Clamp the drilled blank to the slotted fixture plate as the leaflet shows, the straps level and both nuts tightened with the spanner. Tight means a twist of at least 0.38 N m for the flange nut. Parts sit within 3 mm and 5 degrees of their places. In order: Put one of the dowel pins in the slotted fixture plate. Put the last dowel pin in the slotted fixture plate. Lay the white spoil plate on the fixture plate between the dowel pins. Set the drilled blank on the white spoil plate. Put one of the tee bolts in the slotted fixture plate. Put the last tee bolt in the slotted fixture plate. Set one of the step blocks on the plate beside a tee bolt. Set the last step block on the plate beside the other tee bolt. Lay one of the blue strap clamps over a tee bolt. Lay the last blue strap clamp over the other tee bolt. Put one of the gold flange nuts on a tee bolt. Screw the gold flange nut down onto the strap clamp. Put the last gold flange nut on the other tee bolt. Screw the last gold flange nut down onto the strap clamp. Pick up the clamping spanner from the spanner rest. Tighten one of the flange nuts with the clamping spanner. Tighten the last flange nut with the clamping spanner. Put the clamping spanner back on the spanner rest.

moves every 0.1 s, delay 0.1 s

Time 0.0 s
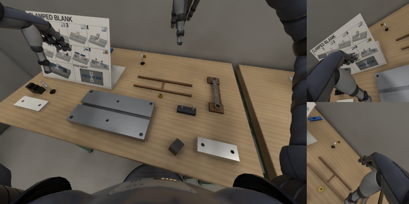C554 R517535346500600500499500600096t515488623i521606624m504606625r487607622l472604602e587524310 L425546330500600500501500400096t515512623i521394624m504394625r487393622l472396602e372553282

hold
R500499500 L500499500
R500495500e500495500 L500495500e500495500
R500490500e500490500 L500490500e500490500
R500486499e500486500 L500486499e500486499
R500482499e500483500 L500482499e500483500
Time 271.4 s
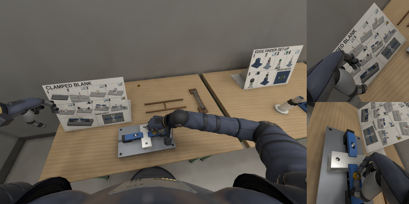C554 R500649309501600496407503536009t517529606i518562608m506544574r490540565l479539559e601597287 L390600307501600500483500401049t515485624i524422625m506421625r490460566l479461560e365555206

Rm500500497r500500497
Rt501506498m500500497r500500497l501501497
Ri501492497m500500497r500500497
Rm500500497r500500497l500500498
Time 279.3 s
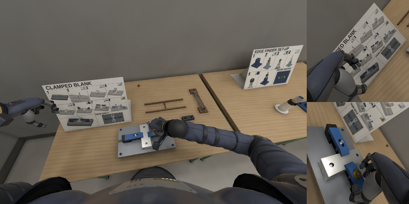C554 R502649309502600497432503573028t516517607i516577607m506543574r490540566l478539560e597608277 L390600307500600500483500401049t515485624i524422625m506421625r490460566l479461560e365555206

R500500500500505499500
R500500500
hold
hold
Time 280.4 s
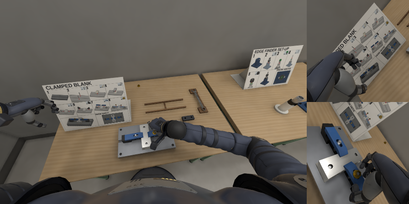C554 R502649309502600497435504576028t516517607i516577607m506543574r490540566l478539560e596609277 L390600307500600500483500401049t515485624i524422625m506421625r490460566l479461560e365555206

R500500499500477501500
R500500499499473501500
R500500499499475501500
R500500499499477502500i500499500
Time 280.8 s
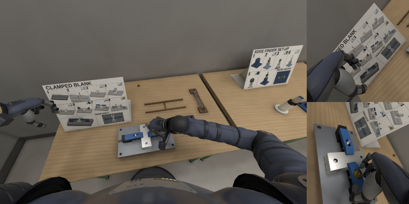C554 R501649308503600498412503548029t516517607i516579608m506543574r490540566l478539560e600602282 L390600307500600500483500401049t515485624i524422625m506421625r490460566l479461560e365555206

R499500497499478502500
R500499498500503500500
R500500497i501496499
Ri501496499
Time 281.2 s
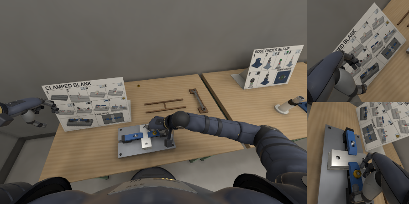C554 R501649309502600498410503543029t516517607i516579608m506543574r490540566l478539560e601600283 L390600307500600500483500401049t515485624i524422625m506421625r490460566l479461560e365555206

hold
Ri501495499
Rt499496503i500499502
R501500498500501499500t499492510i500505514
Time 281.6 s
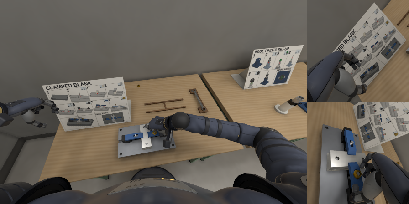C554 R501649309502600498410503543029t516517607i516578608m506543574r490540566l478539560e601600283 L390600307500600500483500401049t515485624i524422625m506421625r490460566l479461560e365555206

R501500498500503499500t499490514i500505516
R501502499500505500500t499489512i501505512
R502506499500505500500i500505503
R504511499499505499500i499504499
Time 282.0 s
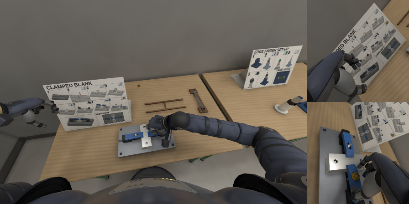C554 R501646310502600499412502547033t512516619i516585624m506543574r490540566l478539560e600601284 L390600307501600500483500401049t515485624i524422625m506421625r490460566l479461560e366555207

R505512499499505500500t501488502i499503498
R506512499499505500500t501489500
R505512499499505500500t500488500
R505511499500505501500t501487500
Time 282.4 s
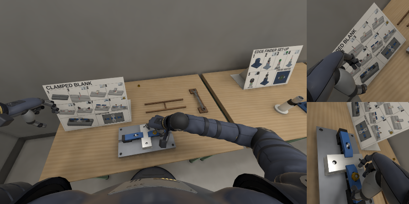C554 R501646309503600498415504552034t512516618i515588623m506543574r490540566l478539560e599602283 L390600307501600500483500401049t515485624i524422625m506421625r490460566l479461560e365555206

Rt501487501
Rt501488501
Rt500488501
Rt500488500
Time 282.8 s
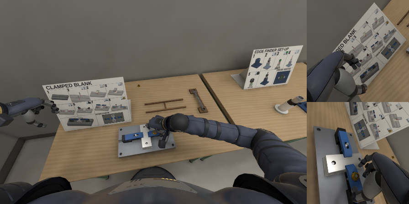C554 R501646309503600498416503554036t511514617i515588622m506543574r490540566l478539560e599603282 L390600307501600500483500401049t515485624i524422625m506421625r490460566l479461560e365555206

R501500501500500500500t499487501
R501500501t501486501
Rt503498503
Rt504503503
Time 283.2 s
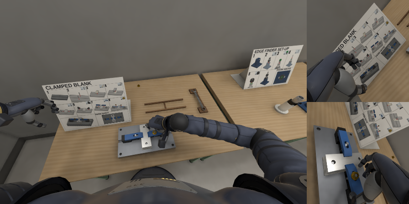C554 R501646309503600498416504554049t511501618i515588622m506543574r490540566l478539560e598603282 L390600307500600500483500401049t515485624i524422625m506421625r490460566l479461560e365555206

hold
hold
Rt501501501
R500500500500499500500t500500501
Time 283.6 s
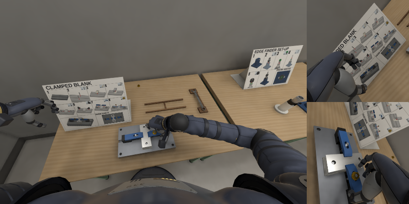C554 R501646309503600498416503554045t515505621i515588622m506543574r490540566l478539560e599603282 L390600307500600500483500401049t515485624i524422625m506421625r490460566l479461560e365555206

R500500499500491500500t499500501
R501500498500483501500
R501500499499478501500t499500500
R501500499499477501500
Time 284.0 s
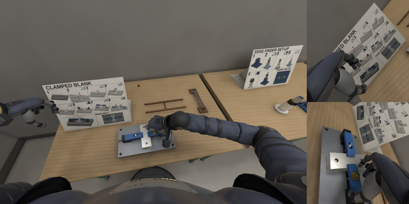C554 R501646309502600499408503539045t514505622i515588622m506543574r490540566l478539560e600600284 L390600307500600500483500401049t515485624i524422625m506421625r490460566l479461560e365555206

R501500499500478501500
R501500499500479501500
R501500501499479501500t498500500
R500500501500502500500
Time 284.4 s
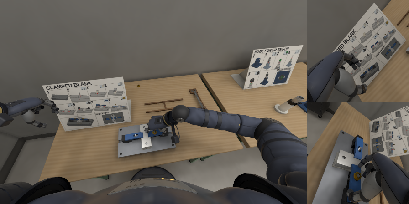C554 R501646308502600498400502504045t519505622i515588622m506543574r490540566l478539560e601593290 L390600307500600500483500401049t515485624i524422625m506421625r490460566l479461560e365555206

R500501502
Rt494501499
hold
hold
R500500501500501500500t496500500i500502502
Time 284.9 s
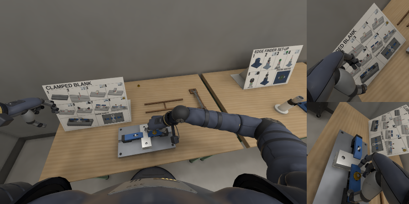C554 R501646308502600499401502514045t516505621i515588622m506543574r490540566l478539560e601594289 L390600307500600500483500401049t515485624i524422625m506421625r490460566l479461560e365555206

R500500501500503500500t496492503i500511503
R500500501500504500500t495485502i500515501
R500501500500504500500t495486501i500512500
R500501500500504500500t498491499
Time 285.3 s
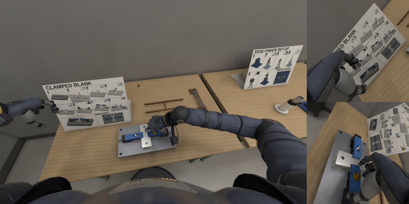C554 R501646308502600499402502518063t513494624i515601625m506543574r490540566l478539560e601595288 L390600307500600500483500401049t515485624i524422625m506421625r490460566l479461560e365555206

R500500500500504500500t501496499
R500500500500504500500t503499500
R500500499500504500500
R500500499500503500500t502500501
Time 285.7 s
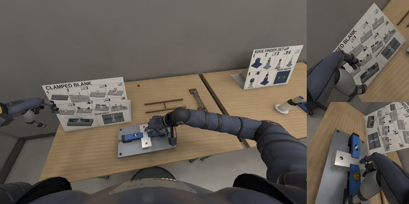C554 R501646308502600499403503524070t513489623i515604624m506543574r490540566l478539560e601596287 L390600307500600500483500401049t515485624i524422625m506421625r490460566l479461560e365555206

R500500500501502500500
hold
hold
hold
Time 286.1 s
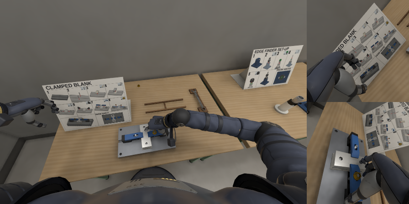C554 R501646308502600499404502527070t515489623i515604624m506543574r490540566l478539560e601597286 L390600307500600500483500401049t515485624i524422625m506421625r490460566l479461560e365555206

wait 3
R500500500500496500500
R500500499500488500500
R500500499499482501500
R501500500499480501500
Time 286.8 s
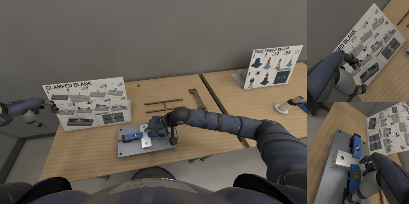C554 R501646308502600499401502512070t515489623i515604624m506543574r490540566l478539560e601594289 L390600307500600500483500401049t515485624i524422625m506421625r490460566l479461560e365555206

R501500501500479501500
R500500501500477501500
R500500502500475501500t494501500
R500500503500474501500t489501500
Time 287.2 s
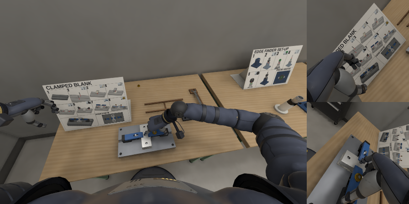C554 R501646307501600499401501483070t524488623i515604624m506543574r490540566l478539560e600591293 L390600307500600500483500401049t515485624i524422625m506421625r490460566l479461560e365555207

R500501502500508500500t487501500
Rt491503500
Rt496504501
Rt499505501
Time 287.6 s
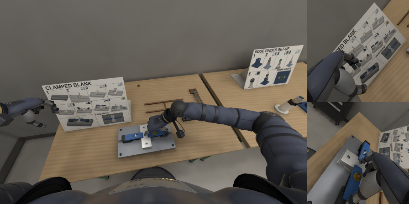C554 R501646307501600499401501486072t510486622i515604624m506543574r490540566l478539560e599590293 L390600307500600500483500401049t515485624i524422625m506421625r490460566l479461560e365555206

Rt501505502
R499501500500501500500t503505502i500501500
R499501500500503500500t504505502
R500500499500504500500t504505502
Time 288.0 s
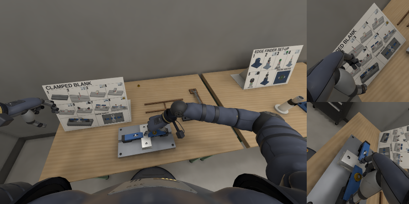C554 R501646307502600499401502488073t510486622i515605624m506543574r490540566l478539560e600590293 L390600307500600500483500401049t515485624i524422625m506421625r490460566l479461560e365555206

R500500499500504500500t505506502
R500501499499504500500t506505502
R499501499499504501500t506505502
R499501499500505501500t506505502
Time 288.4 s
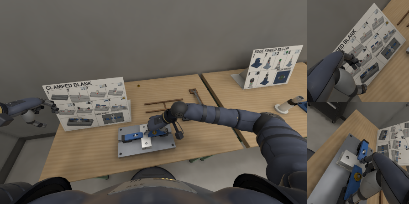C554 R501646307502600499400502493072t512487622i515605624m506543574r490540566l478539560e600591292 L390600307500600500483500401049t515485624i524422625m506421625r490460566l479461560e365555206

R500501499500505500500t506505502
R500501499500505500500t506506502
Rt506505502
R500502499500502501500
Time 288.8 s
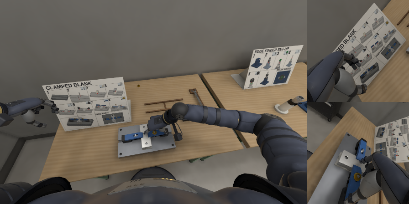C554 R501646307502600499400502499071t516489623i515605624m506543574r490540566l478539560e600592292 L390600307500600500483500401049t515485624i524422625m506421625r490460566l479461560e365555206

hold
hold
Rt498501500
Rt497500499
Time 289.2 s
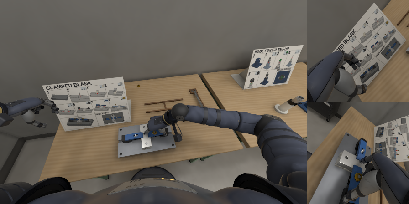C554 R501646307501600499400501500067t520492624i515605624m506543574r490540566l478539560e601592291 L390600307500600500483500401049t515485624i524422625m506421625r490460566l479461560e365555206

R500500500t496499499
Rt496498499
Rt495498499
Rt495497498
Rt494499499
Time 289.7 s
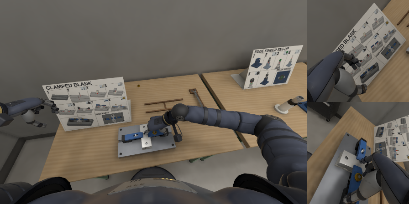C554 R501646307501600499400501500069t519490623i515605624m506543574r490540566l478539560e601592291 L390600307500600500483500401049t515485624i524422625m506421625r490460566l479461560e365555206

Rt494500499
Rt494503500
R500500501500499500500t494503500
R500500502500491500500t494503500
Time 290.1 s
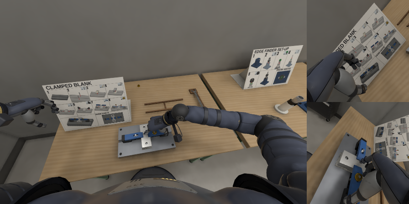C554 R501646307501600499400501500069t518490623i515605624m506543574r490540566l478539560e601592291 L390600307500600500483500401049t515485624i524422625m506421625r490460566l479461560e365555206

R500500503500482500500t493503500
R500500504500478501500
R499500501500506500500t487502500
Rt483502500
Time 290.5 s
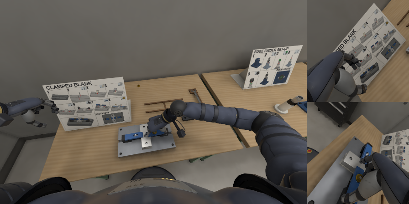C554 R501646307502600498401502489068t521491623i515605624m506543574r490540566l478539560e600590293 L390600307500600500483500401049t515485624i524422625m506421625r490460566l479461560e365555206

Rt485503500
Rt488503500
hold
hold
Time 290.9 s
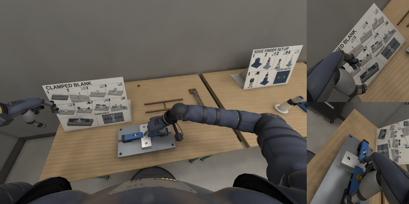C554 R501646306502600498400501495068t516491623i515605624m506543574r490540566l478539560e600591292 L390600307500600500483500401049t515485624i524422625m506421625r490460566l479461560e365555207

R500500504501501500500t489503499
R500500504501503500500
R500500503500503500500
R499500503500502500500t489502499
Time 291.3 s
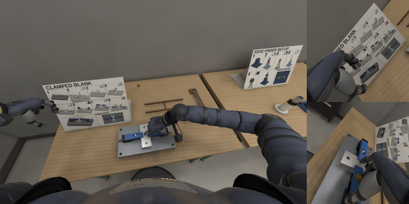C554 R501646306502600498400502500067t515492623i515605624m506543574r490540566l478539560e601591292 L390600307500600500483500401049t515485624i524422625m506421625r490460566l479461560e365555206

R499500503501502500500t489502499
R499500502501503500500
R500499502501503500500
R500499502500503500500
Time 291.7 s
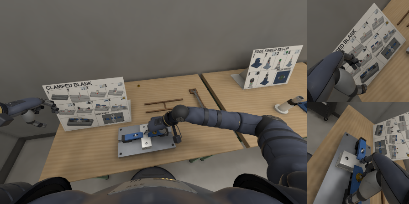C554 R501646306502600498400502506068t512492623i515605624m506543574r490540566l478539560e601592290 L390600307500600500483500401049t515485624i524422625m506421625r490460566l479461560e365555206

R500499502500502500500
Rt493502499
Rt494502499
Rt495502499
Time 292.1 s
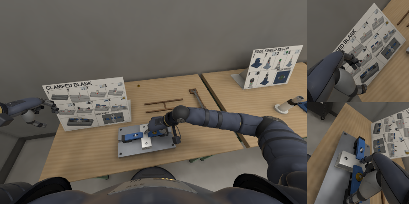C554 R501646307501600498400501509067t510492623i515605624m506543574r490540566l478539560e602593290 L390600307500600500483500401049t515485624i524422625m506421625r490460566l479461560e365555206

R499500501t497501500
R500500500500500500500t498501500
Rt500501500
Rt501501500
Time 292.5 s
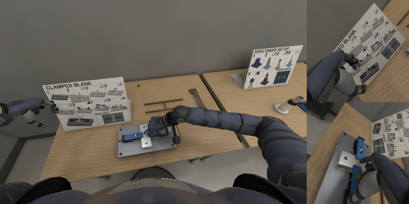C554 R501646306501600498400502509067t509492623i515605624m506543574r490540566l478539560e602593290 L390600307500600500483500401049t515485624i524422625m506421625r490460566l479461560e365555206

Rt502500500
Rt503500500
Rt503500500
Rt500498501
R500499500t501496501
R500497501t500496500
